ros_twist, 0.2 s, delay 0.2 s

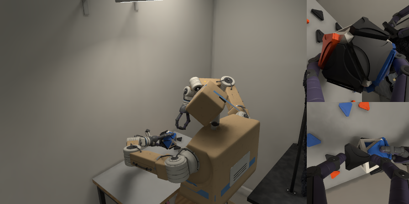R 396 -204 238, 1 38 -92, 16 91 38, 43, tips 0 -30 146, 0 30 147. L 446 -116 161, -24 -94 -25, -59 -6 80, 116, tips 0 65 148, 0 -67 148. Base. Camera -529 935 1020, 67 -64 -38, -71 -70 -5

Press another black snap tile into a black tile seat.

right_twist: {linear: {x: 0.062, y: 0.081, z: -0.056}, angular: {x: 0.18, y: -0.12, z: 0.25}}
right_gripper: {position: 0.029}
right_thumb: {thumb_x: 0.000, thumb_y: 0.000, thumb_z: 0.000}
right_index: {index_x: 0.000, index_y: 0.000, index_z: 0.000}
left_twist: {linear: {x: 0.000, y: 0.000, z: 0.000}, angular: {x: 0.00, y: 0.00, z: 0.00}}
left_gripper: {position: 0.100}
left_thumb: {thumb_x: 0.000, thumb_y: 0.000, thumb_z: 0.000}
left_index: {index_x: 0.000, index_y: 0.000, index_z: 0.000}
cmd_vel: {linear: {x: 0.000, y: 0.000}, angular: {z: 0.00}}
